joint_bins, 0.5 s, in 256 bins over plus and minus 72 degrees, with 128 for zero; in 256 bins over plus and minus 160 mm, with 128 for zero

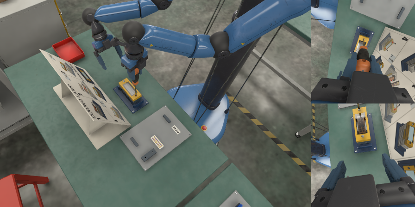R joints 26 21 67 32 -103 -112, 513 -294 952, 0 57 -82, 100 0 -1, 92. L joints -35 33 76 1 -109 133, 523 -99 1074, -1 -1 -100, 99 13 -1, 31. Torso joints 845. Base. Camera 844 347 1824, -35 -34 -88, -76 65 5

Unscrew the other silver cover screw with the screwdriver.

128 128 128 128 128 128 249 128 128 128 128 127 128 1 128 128 128 128
